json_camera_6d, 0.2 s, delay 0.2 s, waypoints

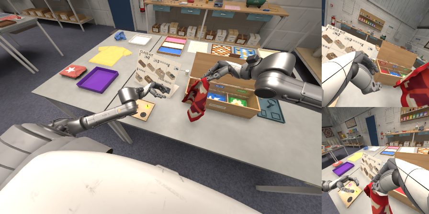R 212 -135 516, -71 41 57, 0 -81 58, 0, tips 17 44 135, 21 57 136, 7 49 135, -12 52 131. L 23 -85 671, 86 36 37, -13 85 -51, 32, tips 15 -28 134, 25 -76 135, 7 -75 135, -11 -76 132. Base. Head 20 54. Camera 741, 0 -58 -82
{"right": {"position": [0.212, -0.135, 0.516], "rotation": [-0.708, -0.410, -0.576, -0.003, -0.813, 0.582], "gripper": 0.000, "thumb": [0.017, 0.044, 0.135], "index": [0.021, 0.057, 0.136], "middle": [0.007, 0.049, 0.135], "ring": [-0.012, 0.052, 0.131]}, "left": {"position": [0.023, -0.085, 0.671], "rotation": [0.496, -0.390, -0.776, -0.131, 0.850, -0.511], "gripper": 0.032, "thumb": [0.015, -0.028, 0.134], "index": [0.025, -0.076, 0.135], "middle": [0.007, -0.075, 0.135], "ring": [-0.011, -0.076, 0.132]}, "base": [0.000, 0.000, 0.000], "head": [0.351, 0.951]}

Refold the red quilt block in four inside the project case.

{"right": {"position": [0.213, -0.135, 0.517], "rotation": [-0.708, -0.410, -0.576, -0.002, -0.813, 0.582], "gripper": 0.000, "thumb": [0.020, 0.070, 0.124], "index": [0.021, 0.039, 0.129], "middle": [0.006, 0.045, 0.132], "ring": [-0.012, 0.051, 0.131]}, "left": {"position": [0.076, -0.048, 0.656], "rotation": [0.459, -0.420, -0.783, 0.119, 0.902, -0.414], "gripper": 0.033, "thumb": [0.015, -0.026, 0.134], "index": [0.025, -0.075, 0.135], "middle": [0.007, -0.075, 0.135], "ring": [-0.011, -0.076, 0.132]}, "base": [0.000, 0.000, 0.000], "head": [0.350, 0.947]}
